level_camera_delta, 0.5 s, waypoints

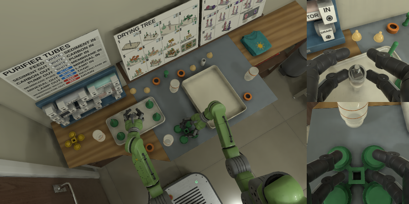R 188 1344 283, -57 76 -30, -46 0 89, 41, tips 18 -29 147, 18 28 147, -18 28 147, -18 -28 147. L -118 1231 360, -8 58 81, 100 0 10, 23, tips 18 20 147, 18 -19 147, -18 -20 147, -18 19 146. Base. Camera 1397, 0 95 33, 100 1 0

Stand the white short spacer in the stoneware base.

R501518500500500500499i500500500m500500500r500500500 L499588499500502500499t500500499i500501500m500506499r500494499 B500500500
